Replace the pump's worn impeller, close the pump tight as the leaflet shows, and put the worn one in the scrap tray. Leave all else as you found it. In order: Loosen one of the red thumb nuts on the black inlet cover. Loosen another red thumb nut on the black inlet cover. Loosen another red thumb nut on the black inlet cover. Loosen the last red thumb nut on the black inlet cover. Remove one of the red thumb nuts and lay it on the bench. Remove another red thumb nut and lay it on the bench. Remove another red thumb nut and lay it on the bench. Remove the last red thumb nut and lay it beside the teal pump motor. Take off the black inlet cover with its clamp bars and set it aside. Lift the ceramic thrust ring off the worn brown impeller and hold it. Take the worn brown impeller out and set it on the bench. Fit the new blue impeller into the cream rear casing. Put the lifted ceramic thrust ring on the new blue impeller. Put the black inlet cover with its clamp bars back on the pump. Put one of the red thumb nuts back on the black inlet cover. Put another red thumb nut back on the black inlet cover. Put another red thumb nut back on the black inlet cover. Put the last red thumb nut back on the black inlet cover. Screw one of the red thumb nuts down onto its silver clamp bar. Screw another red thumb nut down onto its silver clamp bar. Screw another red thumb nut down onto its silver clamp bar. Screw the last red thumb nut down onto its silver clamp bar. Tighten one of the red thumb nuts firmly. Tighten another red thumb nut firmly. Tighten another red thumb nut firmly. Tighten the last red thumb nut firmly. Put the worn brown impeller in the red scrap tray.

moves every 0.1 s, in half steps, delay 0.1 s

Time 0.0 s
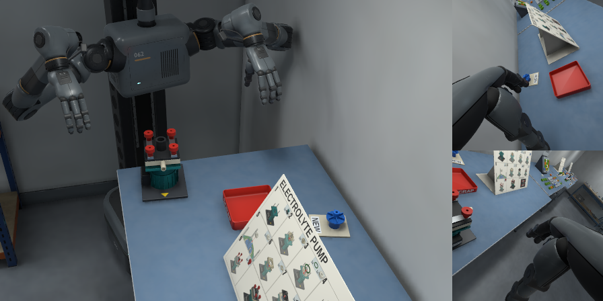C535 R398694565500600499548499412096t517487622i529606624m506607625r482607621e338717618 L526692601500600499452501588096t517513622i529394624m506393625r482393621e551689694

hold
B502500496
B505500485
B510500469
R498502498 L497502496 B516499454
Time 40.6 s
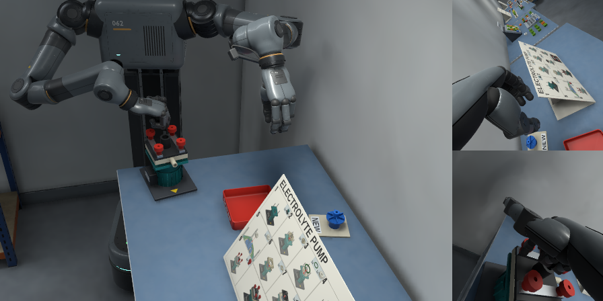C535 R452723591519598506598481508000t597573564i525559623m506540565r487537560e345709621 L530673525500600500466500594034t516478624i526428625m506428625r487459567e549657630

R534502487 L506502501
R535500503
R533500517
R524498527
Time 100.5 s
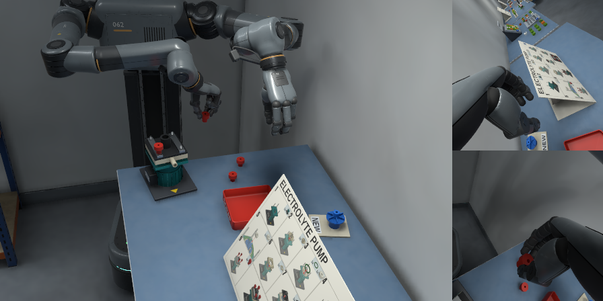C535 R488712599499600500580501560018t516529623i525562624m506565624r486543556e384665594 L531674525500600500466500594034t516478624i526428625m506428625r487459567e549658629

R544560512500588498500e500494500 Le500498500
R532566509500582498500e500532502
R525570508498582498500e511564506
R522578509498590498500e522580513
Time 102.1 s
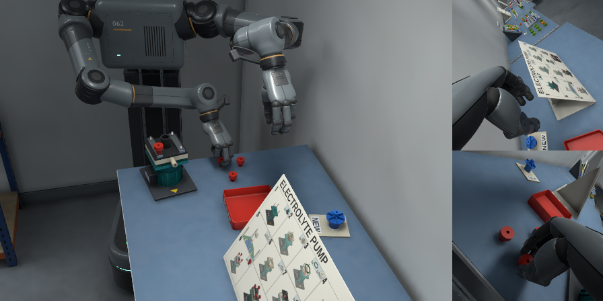C535 R501758602500600500548500412018t517529624i525562624m506564624r486543556e401693606 L531673525500600500466500594034t516478624i526428625m506428625r487459567e549657630

Rt501516495
hold
Ri500493498
Rt501514496i500494498
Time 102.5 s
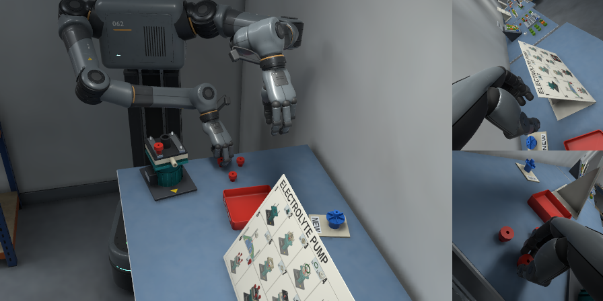C535 R501758602500600500548500412018t517529623i525562624m506565624r486543556e401693606 L531674525500600500466500594034t516478624i526428625m506428625r487459567e549657630

R498502500500498500500t501507498i500497499m500496498
R498504500500496500500t501500500i500501500m500499500
R498504500500496500500t500499500m500501500
R498504500500496500500t500499500i500502500m500502500
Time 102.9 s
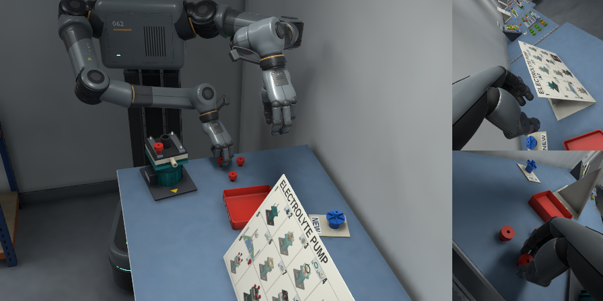C535 R501758602500600500550500413020t518528623i525563624m506565624r486543556e400693606 L531673525500600500466500594034t516478624i526428625m506428625r487459567e549657630

R498502500500494500500t499498500i500502500m500503500
R500500498500494500500t500497500i500503500m500503500
R500496498500494500500t500491500i501510500m500509500r500498504
R500492500500494500500t500492500i501510500r500499505
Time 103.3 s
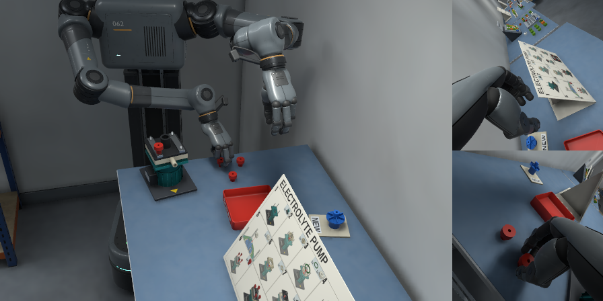C535 R501758602500600500553500415025t517525623i525566624m506568624r486543556e400693605 L531674525500600500466500594034t516478624i526428625m506428625r487459567e549657630

R500478502500498500500r500499505
R500458500500504500500r500499506
R498430498500516500500e505476491
R495406495500528500500r500499504e511472492
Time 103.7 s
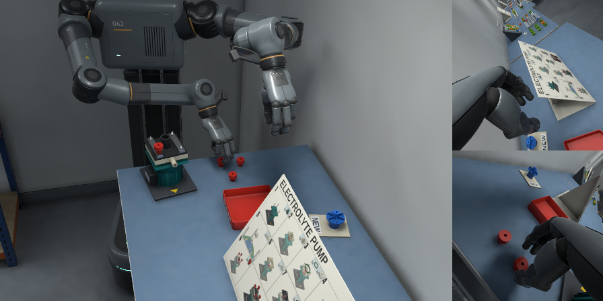C535 R501751602500600500552500415041t517518623i526575624m506576624r487541564e399691604 L531674525500600500466500594034t516478624i526428625m506428625r487459567e549657630

R486390490500536502500e515472494
R478382485500540502500e513470492
R464386473500542502500e499448482
R448396461500542502500e485410470
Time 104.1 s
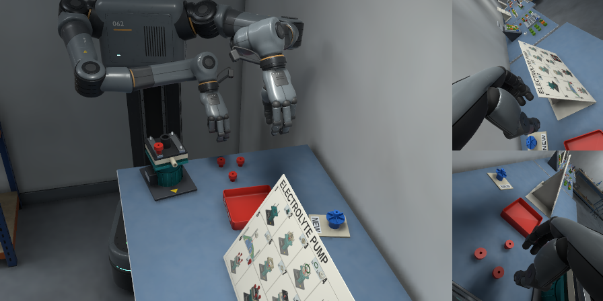C535 R497727600501600500527500404041t517518623i526575624m506576624r487540566e401685602 L531674525500600500466500594034t516478624i526428625m506428625r487459567e549657630

R430416448498542502500e467390466
R412442436498542502500e449388471
R402466427500542502500e432418480
R398488426502542502500e430444488 Le500496500
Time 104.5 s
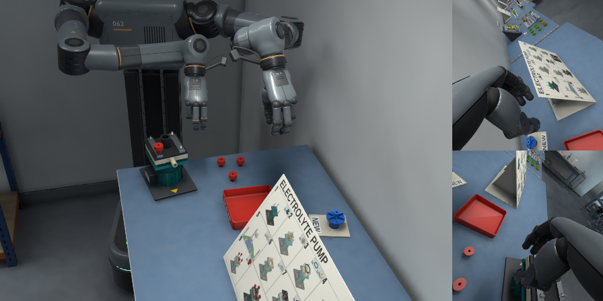C535 R481712588501600499496499400041t517518623i526575624m506576624r487540566e393664596 L531674525500600500466500594034t516478624i526428625m506428625r487459567e549657630

R398502428500542502500e432460494
R405510429500540502500e437482497
R423516443500534502500
R444526460500526502500
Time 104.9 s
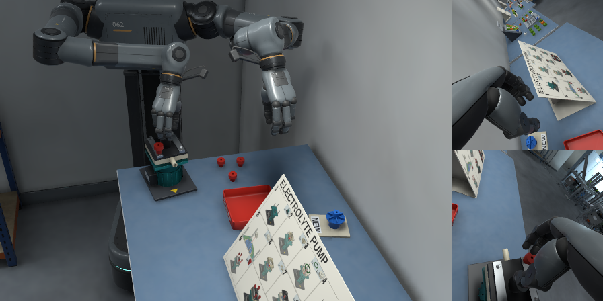C535 R460712572501600500466500406041t517518623i526575624m506576624r487540566e378656594 L531673525500600500466500594034t516478624i526428625m506428625r487459567e549657630

R469522478500516502500
R489510492
R498502498
hold
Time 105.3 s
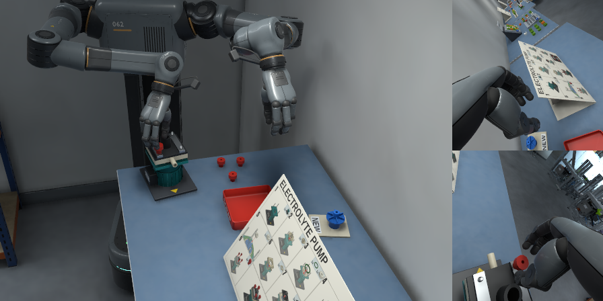C535 R454716568500600500458500409041t517518623i526575624m506576624r487540566e374658594 L531674525500600500466500594034t516478624i526428625m506428625r487459567e549657630

hold
R500506500t500505500i500496500m500496500
R498516500
R498522500t500505500i500496500m500496500
R500520500t500504500i500496500m500496500
